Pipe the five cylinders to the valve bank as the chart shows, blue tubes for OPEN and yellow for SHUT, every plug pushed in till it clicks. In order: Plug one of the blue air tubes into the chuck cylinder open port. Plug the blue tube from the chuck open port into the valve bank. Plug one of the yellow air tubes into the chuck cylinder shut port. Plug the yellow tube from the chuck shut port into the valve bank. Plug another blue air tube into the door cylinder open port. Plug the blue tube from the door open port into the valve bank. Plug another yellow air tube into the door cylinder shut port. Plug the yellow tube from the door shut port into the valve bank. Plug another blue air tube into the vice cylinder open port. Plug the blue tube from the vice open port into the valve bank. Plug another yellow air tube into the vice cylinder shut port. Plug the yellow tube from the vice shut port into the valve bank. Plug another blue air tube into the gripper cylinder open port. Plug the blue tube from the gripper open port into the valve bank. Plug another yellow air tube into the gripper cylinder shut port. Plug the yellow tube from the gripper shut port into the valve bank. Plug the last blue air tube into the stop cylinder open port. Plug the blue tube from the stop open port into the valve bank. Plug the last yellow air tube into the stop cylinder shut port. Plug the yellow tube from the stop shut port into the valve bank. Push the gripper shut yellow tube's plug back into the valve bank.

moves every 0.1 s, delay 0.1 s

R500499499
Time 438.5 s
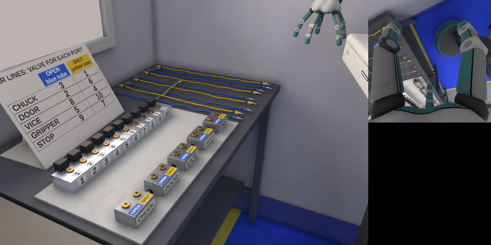C528 R625572559500600500478500402158t500410647i585472647m553573647r447573647l415472647e628443482

Ri502499499l498499499
Ri510497495l490497495
Ri519494489l481494489
Ri518494489l482494489
Ri516495489l484495489
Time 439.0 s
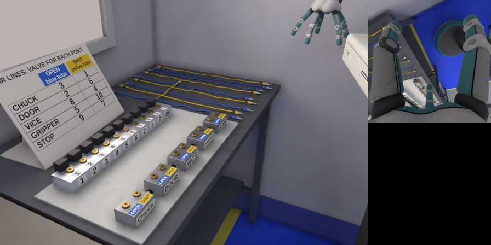C528 R625572559500600500478500402158t500410647i598468640m553573647r447573647l402468640e628443482

Ri512496491l488496491
hold
hold
R497500499
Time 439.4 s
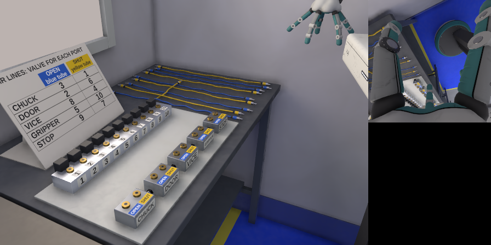C528 R625572559500600500478500402158t500410647i612463630m553573647r447573647l388463630e628443482

R483504495t500504500m498497500r502497500
R469508492t500507500m496494500r504494500
R462509490t500510500m494492500r506492500
R461508490t500510500m494492500r506492500
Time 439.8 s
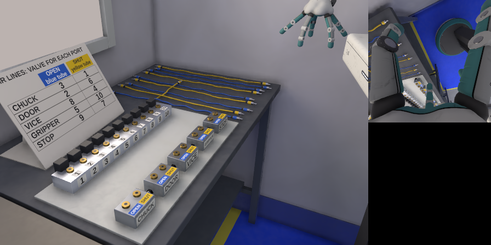C528 R616575556500600500478500402152t500416647i613463629m549568647r451568647l387463629e626443482

R461508490t500509500m494492500r506492500
R462509490t500507500m494492500r506492500
R462509490t500505500m494491500r506491500
R462508490t500505500m494491500r506491500
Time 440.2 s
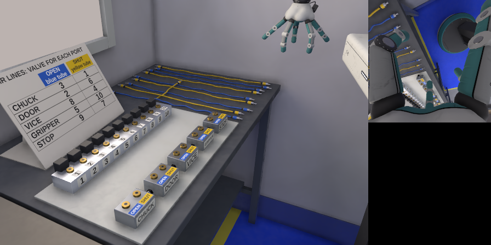C528 R598579552501600500478500402128t500427647i613463629m542558647r458558647l387463629e619444483

R462508490t500506500m494491500r506491500
R463509490t500507500m493491500r507491500
R463509490t500508500m493491500r507491500
R462508491t500508500m493491500r507491500
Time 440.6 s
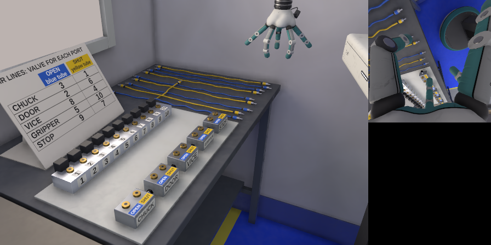C528 R581583548501600500478500402105t500435647i613463629m534547647r466547647l387463629e612446485

R463508491t500508500m493491500r507491500
R466508491t500508500m493491497r507491497
R479505494t500509500m493490493r507490493
R494501497t500510500m493491489r507491489
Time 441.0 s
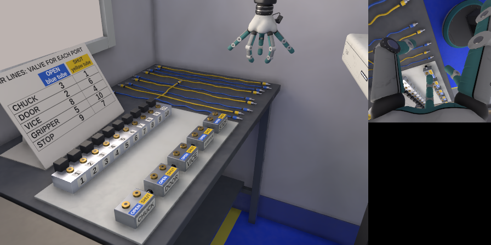C528 R566587544501600500478500402079t500445647i613463629m526536645r474536645l387463629e604449486

Rt500510499m494491489r506491489
Rt500511494m494492492r506492492
Rt500511490m494492496r506492496
Rt500511488m494492499r506492499
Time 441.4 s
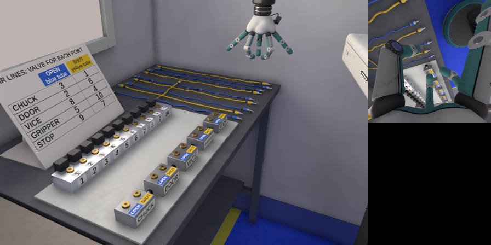C528 R565587544500600500478500402051t500459643i613463629m518524633r482524633l387463629e603449486

Rt500510492m497496500r503496500
Rt500510496m497496500r503496500
Rt500508499m497496500r503496500
R502498499t500506499
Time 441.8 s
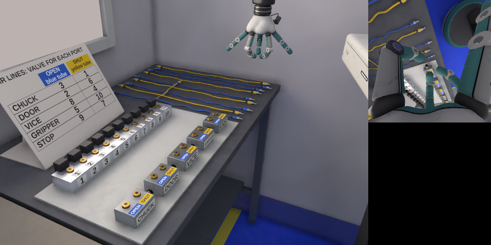C528 R565587544500600500478500402032t500472633i613463629m513518633r487518633l387463629e603449487

Rt500505499
R501499499t500506500
Rt500502499i499500501m499498499r501498499l501500501
Rt500501500i500501500m500499500r500499500l500501500
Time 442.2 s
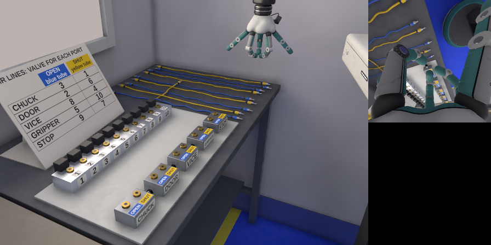C528 R565587544500600500478500402023t500479633i613463629m511515633r489515633l387463629e603449486

R501502499i500501500l500501500
R501508499t500502500i500500499l500500499e500508500
R501514500t500502500i503499497l497499497e501516499
R501515500i502499498l498499498e501517498
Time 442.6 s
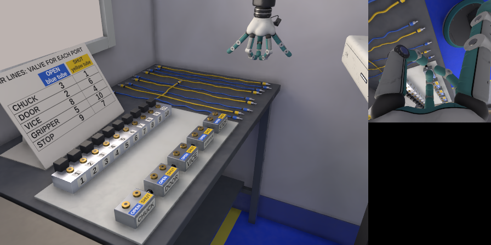C528 R565590544500600500478500402021t500480632i610465632m511514633r489514633l390465632e603451487

R500509500e501511499
R501503499i503499497l497499497
hold
hold
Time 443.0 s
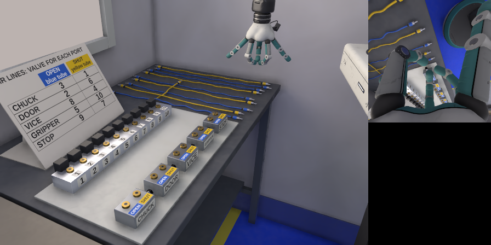C528 R565593544500600500478500402021t500481632i611464631m511514633r489514633l389464631e603456486

hold
hold
B503505496
B509514488
B517525479
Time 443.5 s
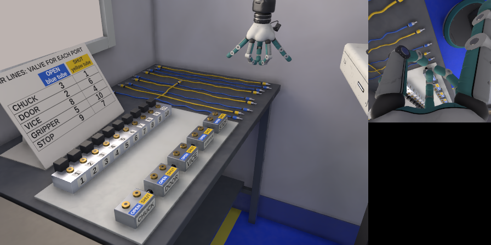C528 R566593544500600500477500403021t500481632i611464631m511514633r489514633l389464631e603456486

B524535471
B529543465
B533547461
B534549458
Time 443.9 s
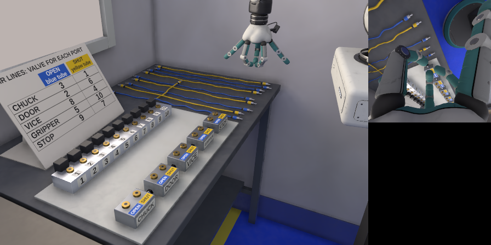C528 R560593537500600500468500405021t500481632i611464631m511514633r489514633l389464631e594455477

R500500501 B534548459
B531545462
B527539467
B521530473
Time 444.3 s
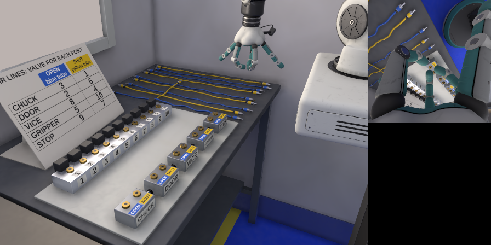C528 R553593530500600500457500410021t500481632i611464631m511514633r489514633l389464631e579456467

B514520482
B506509492
hold
hold
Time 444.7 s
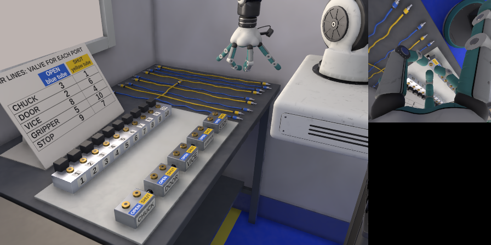C528 R550593528500600500453500412021t500481632i611464631m511514633r489514633l389464631e572456462

hold
hold
hold
hold
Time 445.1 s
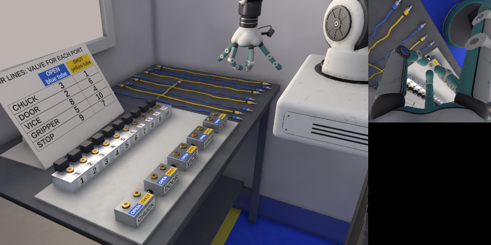C528 R551593528500600500453500412021t500481632i611464631m511514633r489514633l389464631e572456463

hold
R512517488498500497500
R522535477497500494500
R525542473496500493500
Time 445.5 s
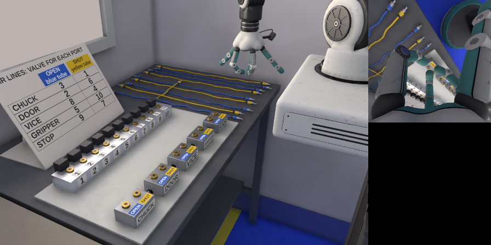C528 R554599524503600498453500412021t500481632i611464631m511514633r489514633l389464631e572456464

R525541473496500493500
R522540476497499494500
R519539480498499495500
R514538484499500497500
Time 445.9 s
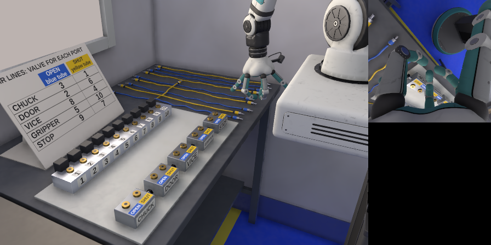C528 R565617514513599492454499411021t500481632i611464631m511514633r489514633l389464631e570463473

R510534489
R505520494500500499500
R502506498
R501500499
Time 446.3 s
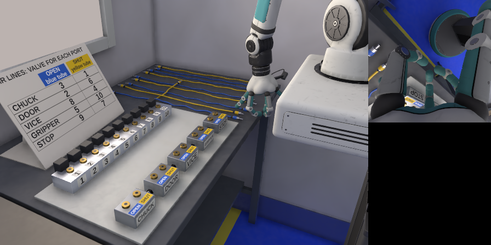C528 R568629510515598491453499412021t500481632i611464631m511514633r489514633l389464631e568472481

hold
hold
R513510505501509500500
R524520510501517500500
R518520508500513500500
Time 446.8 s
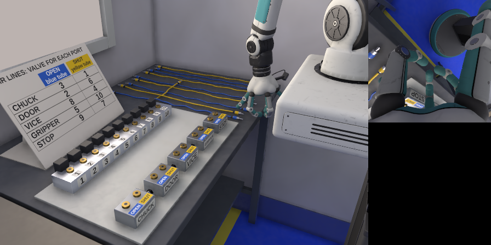C528 R570631511515598491448500414021t500481632i611464631m511514633r489514633l389464631e570474483

R507516504
R504510506
R505503510
R507496512
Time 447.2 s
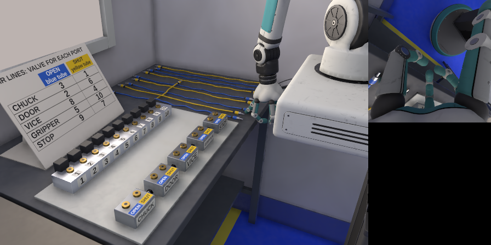C528 R576639514514598489439500421021t500481632i611464631m511514633r489514633l388464630e573480489

R506491510
R499484501500497500500l498498498
R490481489500493500500l498499498
R482491479500489500500l499499499
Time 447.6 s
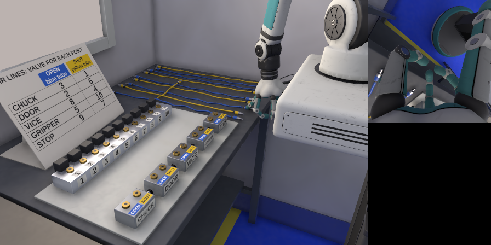C528 R577635518514599490441500420021t500481632i611464631m511514633r489514633l388464630e575478488

R478505475500487500500
R485513483500492500500
R496515495
R504511505
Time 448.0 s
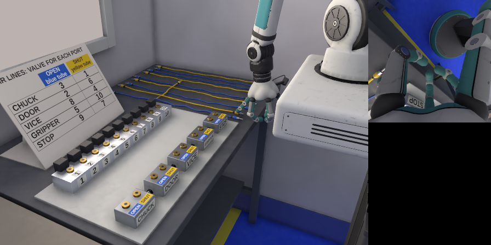C528 R569636510516598492454500411021t500481632i611464631m511514633r489514633l387463629e568477485

R508505510
R509501514l499500499
R509497514l499500499
R506488509l499500499
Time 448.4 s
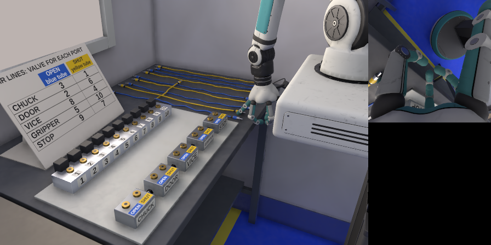C528 R572639514515599492454500411021t500481632i611464631m511514633r489514633l387463629e570480488

R501480500l500500499
R493482480
R486490463
R484501460l498499498
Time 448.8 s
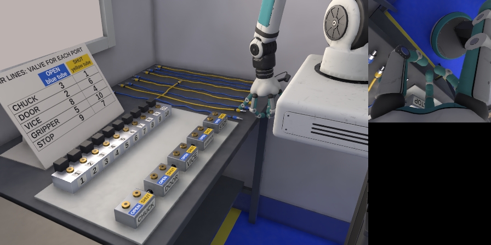C528 R572633513515599492453500412021t500481632i611464631m511514633r489514633l389464631e570475485

R487510466l498499498
R493515481
R499515495l496499496
R504510506
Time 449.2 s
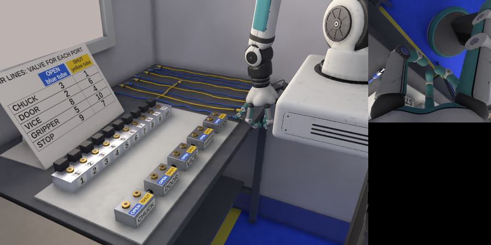C528 R566636499515598492454500411021t500481632i611464631m511514633r489514633l390464632e564475483

R507502510
R506490509l498499498
R502482509500500500500
R489482517501501502500l497499497
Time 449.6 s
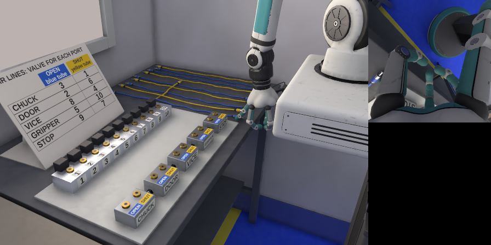C528 R568637503515599492454500411021t500481632i611464631m511514633r489514633l389464631e566476484

R475487527503503504500l498499498
R465493536503504506500
R460496542504505507500
R459498544504505507500
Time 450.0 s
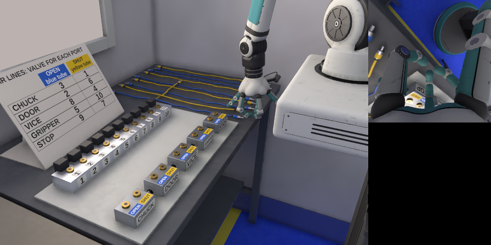C528 R558631514509599495450500413021t500481632i611464631m511514633r489514633l387464629e565474482

R462498540504504507500i502499498
R477498524503503505500
R493499508l501500500
Ri500500499
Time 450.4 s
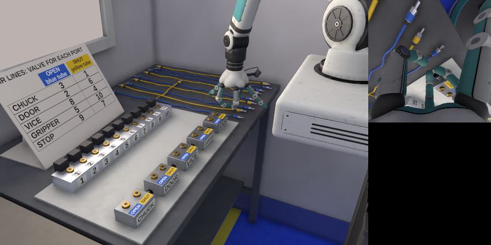C528 R542631531500600499445500417021t500481632i612464630m511514633r489514633l387463629e560479485

hold
Ri501500499
Ri502499498l499500500
R500501498i502499498l500500501
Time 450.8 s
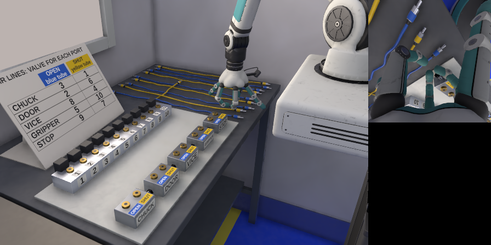C528 R542631531500600500445500417021t500481632i610464632m511514633r489514633l388463629e560479485

R500512497500503500500i503499497l500500501
R499524496500505500500
R499524496500504500500
R499518497500503500500l499500499
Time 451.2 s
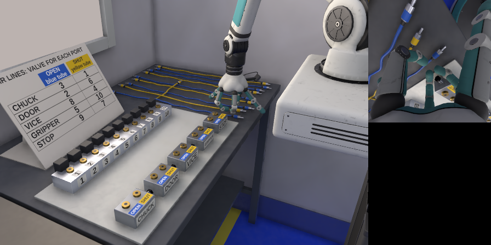C528 R542637530500600500441500419021t500481632i611464631m511514633r489514633l388464630e559483487

R500512498
R501508499
R501504499m500501500
Rr500501500
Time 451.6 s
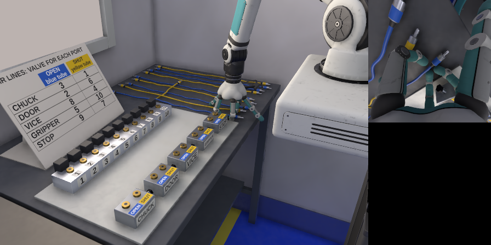C528 R542643530500600500439500421019t500482632i611464631m511513632r489514632l389464631e558488490

Rm500503501
Rm501503501
Rt500499501m501504501
Rt500499502m501504502r499501502
Rt500500501i502499498m500502502r500500501
Rt500504501m498498502r502497501
Rm497498501
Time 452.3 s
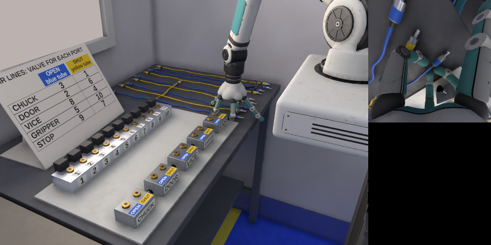C528 R542643530500600500439500421019t500482632i611464631m510513632r490515632l389464631e558488490

R501502498t500504501m497497501r502497501
Rt500504501m497497501r503497501
Rt500504501m497497501r503497501
Rt500504501m497497501r503497501
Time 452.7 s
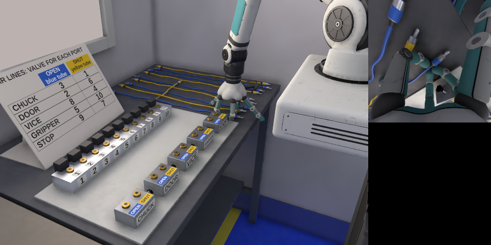C528 R541643530500600500439500421009t500488632i613463629m507510632r492511632l389464631e558488490

Rt500505500m497496500r503496500
Rt500501500m496495501r503496500
R501502498t500502499m499499499r501498499
R501497499t500506496i498501501m496496496r504495496l500499500
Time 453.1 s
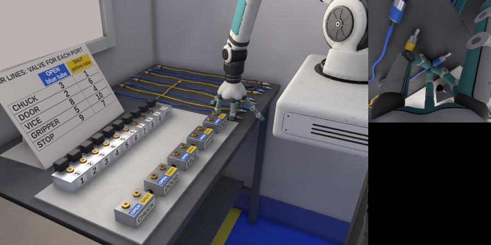C528 R541642530500600500439500421004t500490634i613463629m506507634r493509634l389464631e558488489

R502489499t500510492i495502504m495494493r506493493l503501503
R501477499t500511491i493502506m493492492r507492492l506502505
R501468499i494502505l507503506
R501467498501505501500t500509493i496501503m494493493r506493493l506502505
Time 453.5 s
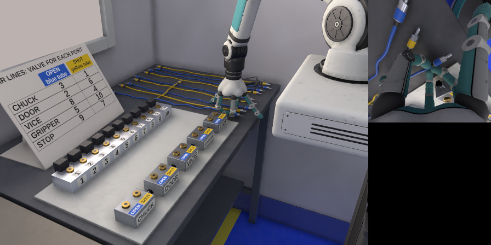C528 R542637530500600500439500421003t500491633i605466636m506507633r493508633l392465633e559484487

R500470498502512501500t500506495i497501502m496495495r504495495l506502505
R500478497502521502500t500505496m497496496r504496496l505502504
R500487496503529503500t500506496m496496496l503501502
R500494496505533503500t500507495m496495495r505495495
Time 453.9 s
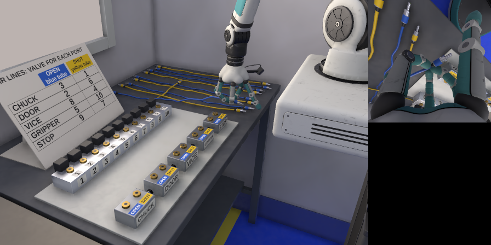C528 R541625529498600503426500433004t500491633i598468641m506507633r493509633l399467639e561474481

R499499496505532503500t500508494m495494494r505494494
R499500496505530502500i503499498m495493494r506493494
R500500497504527501500t500509493m494492493r506492493
R500500497504524501500t500510492r507492492
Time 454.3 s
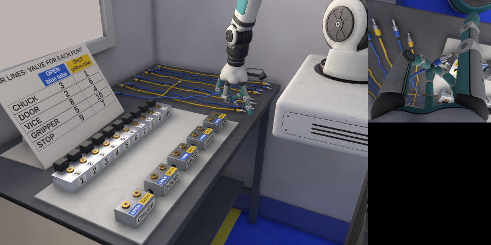C528 R541624528497599511403500476004t500491633i597468642m506507633r493509633l403469642e561471478

R500500497504523500500
R499500497504522500500t500509493m494493493r506493493
R499500497504522500500m494492493r506492493
R500500497504522499500m494493493r506493493
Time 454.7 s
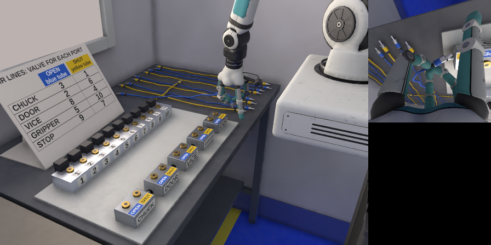C528 R541624528502598517401500511003t500491633i599468641m506507633r493509633l403469642e559471477

R500499497504522499500t500508494m495494494r505494494
R500499498503520499500t500507495m495494495r505494495
R500500498502512499500t500508494m495494494r505494494
R500500499501505500500t500505496i501500500m496496496r504496496l498499498
